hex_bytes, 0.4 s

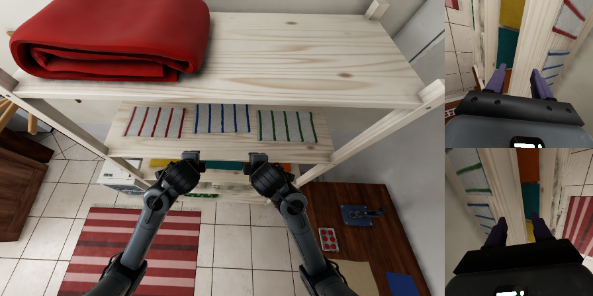R 113 573 231, 0 83 56, 0 56 -83, 52. L -99 573 239, 0 83 56, 0 -56 83, 52. Base. Head 0 63. Camera 1879, 0 89 45, 100 0 0

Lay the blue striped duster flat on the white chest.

7FF473ABC4C78007F9726801B69AAFB3E7FB7F5726800800800800800
